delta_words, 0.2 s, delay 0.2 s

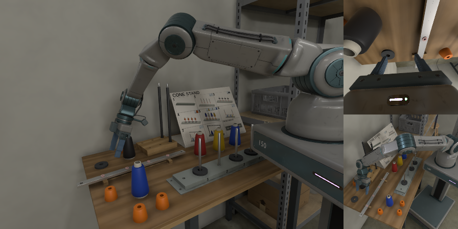R -248 315 727, -34 92 -21, 50 -1 -87, 76. Base. Camera 392, -1 23 97, 100 5 0

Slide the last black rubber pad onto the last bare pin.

R left 48 down 19 away 18 cw 25 tipleft 1 B500500500
